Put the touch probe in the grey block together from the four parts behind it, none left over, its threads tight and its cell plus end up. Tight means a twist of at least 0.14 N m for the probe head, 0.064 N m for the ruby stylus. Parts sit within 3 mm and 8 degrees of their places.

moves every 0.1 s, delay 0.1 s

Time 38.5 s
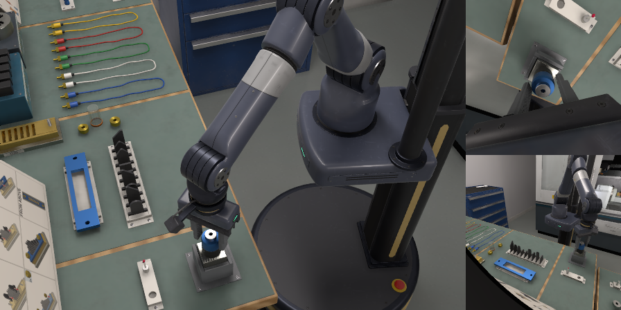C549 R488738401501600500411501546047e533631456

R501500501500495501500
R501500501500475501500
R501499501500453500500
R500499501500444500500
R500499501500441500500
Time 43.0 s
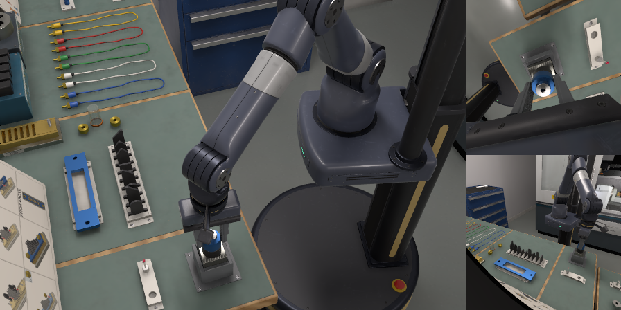C549 R489738401500600500403500476039e533631455

hold
R500499500499500500510
R500499500499500500508
hold
R500500501500500500500
R500499502500498500500
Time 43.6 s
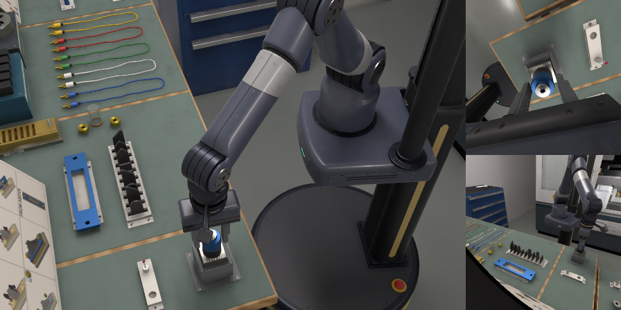C549 R488738401500600500403500476047e533631455

R501495501500488500500
R501489501500477500500
R500481501500465500500
R497477501500457500481
R485483499500453500500
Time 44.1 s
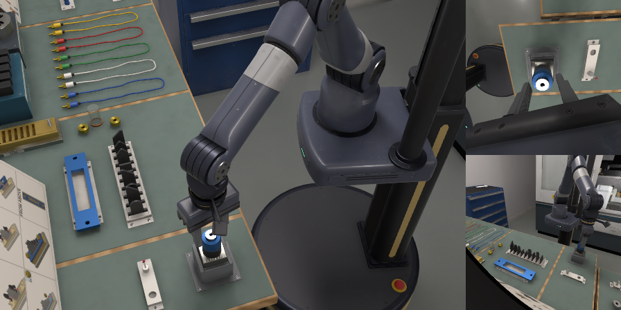C549 R488732401500600500421500438046e534630457

R471495498500453500500
R463505497500453500500
R461512496500453500500
R461516496500453501500
R463519497500452501500
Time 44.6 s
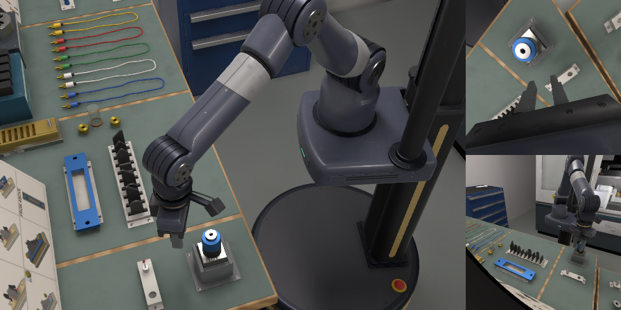C549 R471733398501600500499500400028e526636455

R468518497500452501500
R472518498500453500500
R479516498500453500500
R484514499500453501500
R492510500500461501500
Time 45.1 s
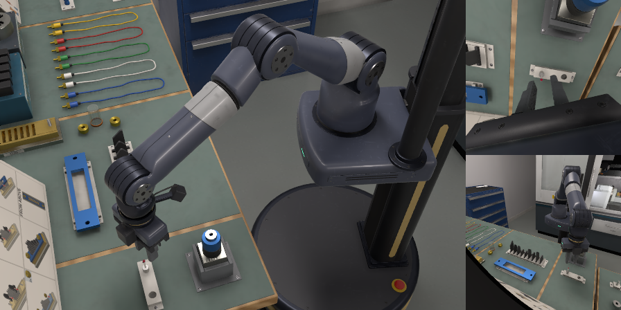C549 R454744397501600500583500445028e512653450

R497507501500471501500
R499504501500483500500
hold
hold
hold
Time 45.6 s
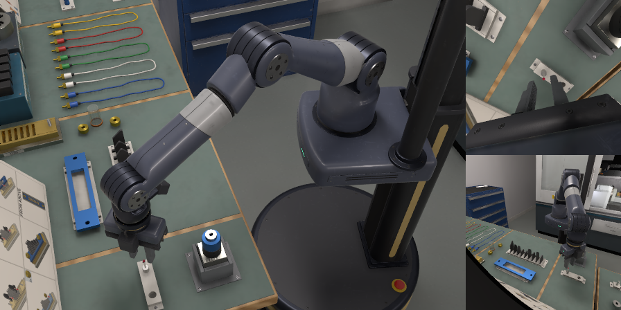C549 R453746397501600500595500470028e511655449

hold
hold
R502499500
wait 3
R501506502
R500514502
